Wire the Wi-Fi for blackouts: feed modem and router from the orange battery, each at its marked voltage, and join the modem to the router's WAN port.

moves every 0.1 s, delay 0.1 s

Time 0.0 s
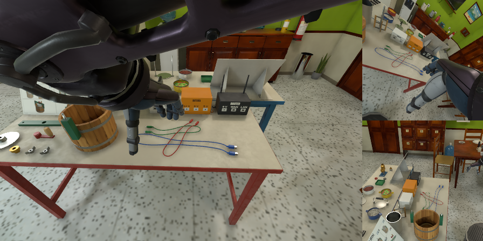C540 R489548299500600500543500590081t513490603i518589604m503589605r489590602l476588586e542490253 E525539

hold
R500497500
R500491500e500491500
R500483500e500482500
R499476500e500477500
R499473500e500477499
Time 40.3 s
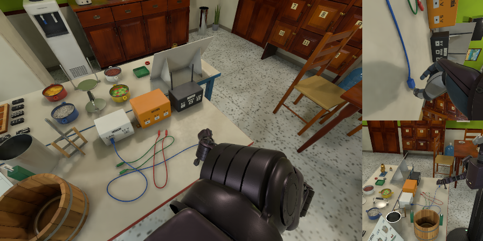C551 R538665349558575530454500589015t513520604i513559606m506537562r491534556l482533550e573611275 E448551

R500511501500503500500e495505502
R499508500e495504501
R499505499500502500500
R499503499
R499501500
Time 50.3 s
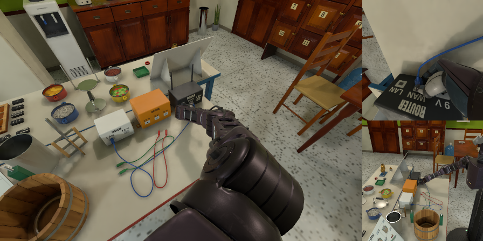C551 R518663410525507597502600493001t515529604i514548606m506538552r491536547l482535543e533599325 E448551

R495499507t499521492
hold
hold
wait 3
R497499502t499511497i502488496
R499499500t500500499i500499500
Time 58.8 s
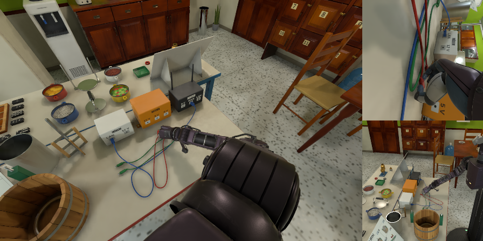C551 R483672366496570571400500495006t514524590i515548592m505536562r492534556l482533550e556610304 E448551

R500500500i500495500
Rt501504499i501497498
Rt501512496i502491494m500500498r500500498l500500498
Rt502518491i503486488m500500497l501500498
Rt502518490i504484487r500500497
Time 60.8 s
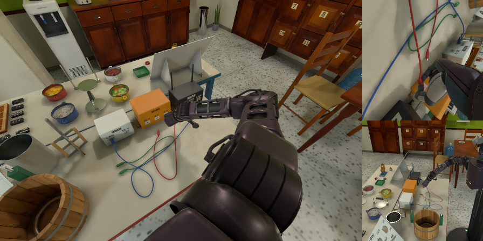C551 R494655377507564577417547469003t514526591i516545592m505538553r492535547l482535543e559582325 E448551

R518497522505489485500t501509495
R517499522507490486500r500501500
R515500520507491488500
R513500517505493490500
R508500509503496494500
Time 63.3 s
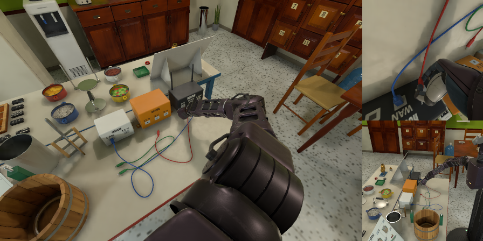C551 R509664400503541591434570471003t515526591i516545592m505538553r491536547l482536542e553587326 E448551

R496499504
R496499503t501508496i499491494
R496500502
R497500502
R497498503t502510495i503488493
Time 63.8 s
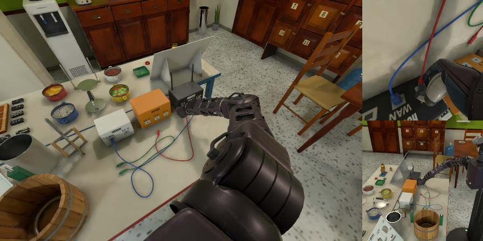C551 R507664402503541591435570471003t515526590i515546592m505538553r491536547l482536542e550587327 E448551

R498498503t502512494i503486492
R498498503t501514493i503485490
R498498503t501516492i504484489
Rt501518490i504482487
Ri504481486
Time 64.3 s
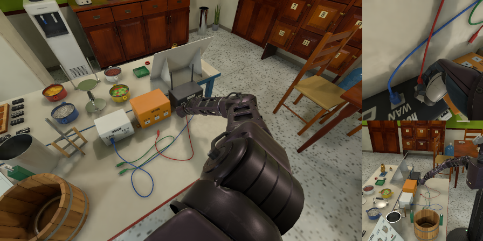C551 R507664404503541591435570471003t516526590i516546592m505538553r491536547l482536542e548587328 E448551

hold
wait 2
R499498501
R500498500
R501498497
R502497494
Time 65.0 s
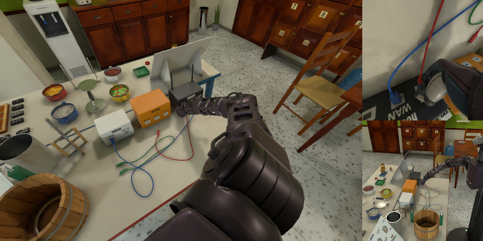C551 R507664403503541591435570471003t516526591i516546592m505538553r491536547l482536542e548587328 E448551

R502494489498500498500t501517490i504483487
R501491485497500497500t501518489i504482485
R498486482495501497500
R495485481494501496500t500514492i503485489
R493485482493500496500t500511494i503488491r500500499
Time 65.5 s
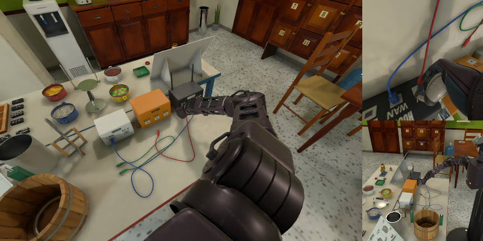C551 R507661398504544590437570468003t515526591i516545593m505538553r491536547l482536542e553584327 E448551

R493487485494500496500t501513493i503486490
R495489489495501497500t501515491i503484488
R497493492497501498500t501514492i503485489
R498496495t500509495i502490493
Rt500508496
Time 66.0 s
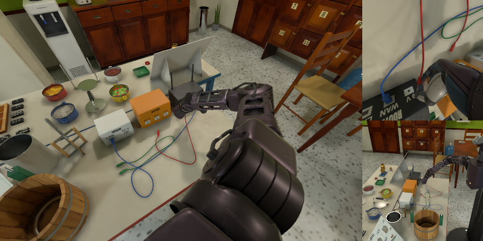C551 R505655391508552585440571462002t515526591i516545593m505538553r491536546l482536542e556578328 E448551

hold
hold
hold
hold
hold
R502503502501499501500
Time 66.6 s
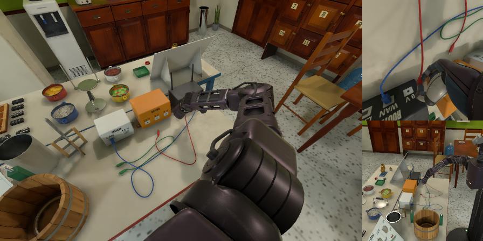C551 R505655391508552585441571462003t514526591i516545593m505538553r491536546l482536542e556578328 E448551

R504507505502498501500
R507512509503497502500
R508515511504496502500
R508515512504496503500
R506512511504496503500t501509495
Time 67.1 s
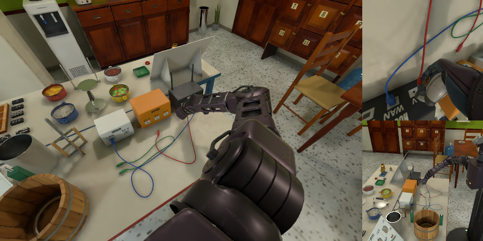C551 R507660395503549587440571462003t514526591i516545593m505538553r491536546l482536542e555581328 E448551

R504508509504496502500t501508496
R501504506503497501500
R498501504502499501500
R497499503
R496499504
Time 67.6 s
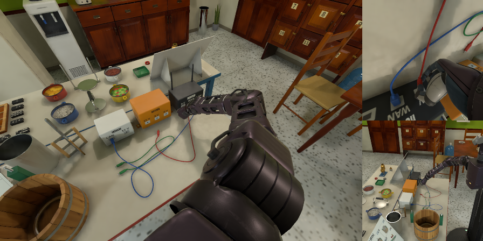C551 R508663400497544590440571463003t514526591i516545593m505538553r491536546l482536542e552584328 E448551

R496499504
R496499503
R497499502
R497499502t501509497i501492496
R498499502t501510497i501493497r500500501
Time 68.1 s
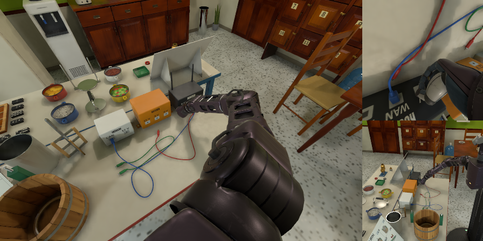C551 R507663402497544590440571463000t515530589i517539589m505538553r491536546l482536542e549585329 E448551

R499499498t501512495i501492495
Rt502512495
Rt502512494i502491493
hold
hold
R504495490498502502500t502513493i502490492
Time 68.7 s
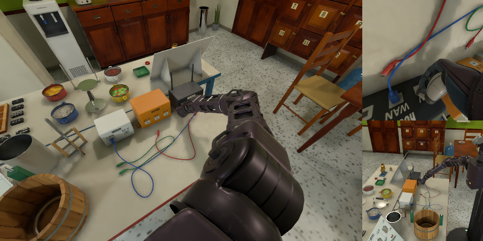C551 R507663403497544590440571463000t515532590i517540591m505538553r492536547l482536542e549585329 E448551

R508490482495505504500t502515492i503489491
R508487479491508507500t502516490i503487489
R505488480488510510500t503518488i504485487
R503489481487511511500
R501491482488511511500
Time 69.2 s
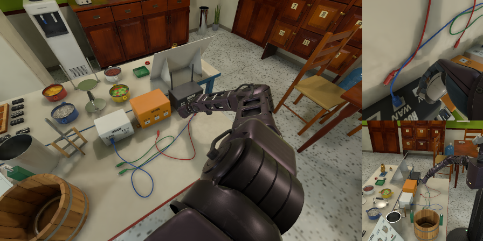C551 R510660396501554584429560462000t514533590i516540591m505538553r492536547l482536542e556578328 E448551

R501493482489510512500
R501494482488510513500
R501494482488511513500
R500495480489511512500
R501496479489511512500
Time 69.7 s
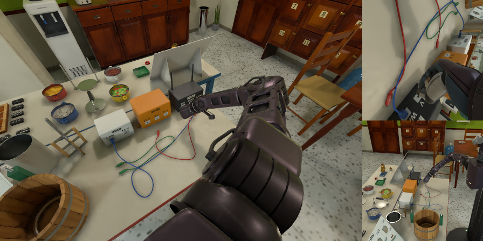C551 R511657386502571570412535468000t514533590i516540591m505538553r492536547l482536542e562571327 E448551

R502498478489511512500
R502499476489513511500
R501500475490513511500
R500501475492512511500
R502502476493511510500
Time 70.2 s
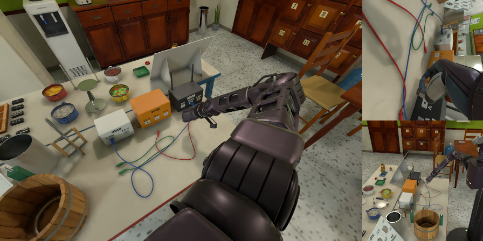C551 R512656375500583555402511484000t514533590i516540591m505538553r492536547l482536542e568568324 E448551

R502500485496507507500
hold
hold
hold
hold
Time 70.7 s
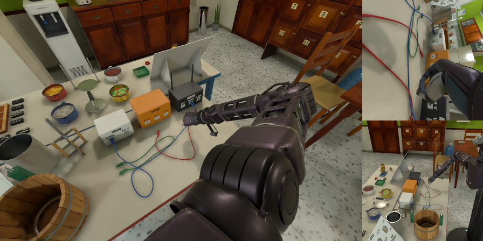C551 R513657368497586550400500493000t514533590i516540591m505538553r492536547l482536542e573571319 E448551

Rt502515491i503487490
Rt502513494i501491497
Rt502501508i498508511m500500502r500500501l500499501
Rt499478515i496534516m500499503r500498502
Rt498463512i496543511m500498507r500498506l500499503
Rt496460505i498538501m500499507r500499504l501498506
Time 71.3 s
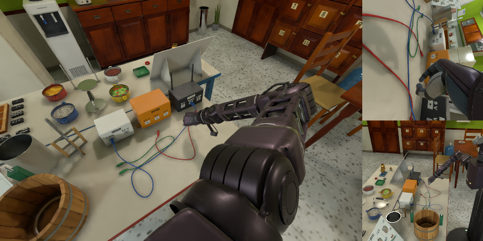C551 R513657368497586550400500493012t515524602i513560606m505537555r492535549l481535543e573571319 E448551

Rt499475500i500520497m500500506r500500503l501499504
Rt500488498i500509498r500500502
Rt501495499l500500501
Rm500500501r500500502
Rt500507501i500495502r500500502l500499502
Rt500511501i500488502
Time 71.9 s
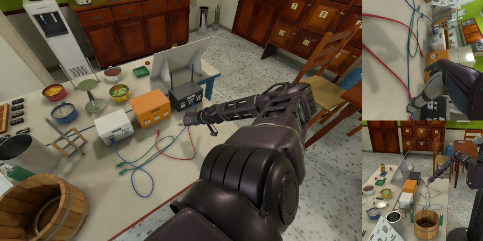C551 R513657368497586550400500493060t513490603i513589604m505536562r492534554l482533548e573571319 E448551

Rt500513501
Rt500511500i500488500
Rt500511500i500491500
Rt500512500i500491500
Rt500512500i500490500
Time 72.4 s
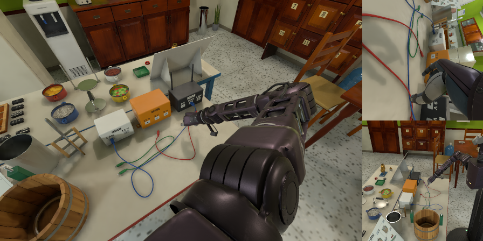C551 R513657368497586550400500493033t513508605i513571606m505536562r492534555l482532550e573571319 E448551

Rt500510500i500490500
Rt500508500i500488500
Rt500508500i500493500
Rt500504500i500493500
Rt500500499i500496499
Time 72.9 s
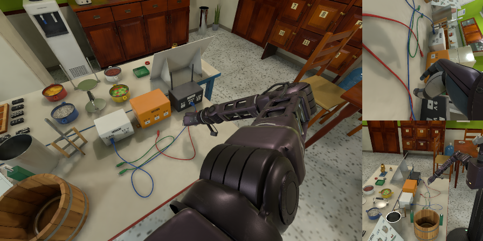C551 R513657368497586550400500493012t513522605i513557606m505536562r492534555l482532550e573571319 E448551

Rt500506498i501490497m500500499
Rt500502500i500499500m500501500
R500500499
R500504500m500500501
R500508501
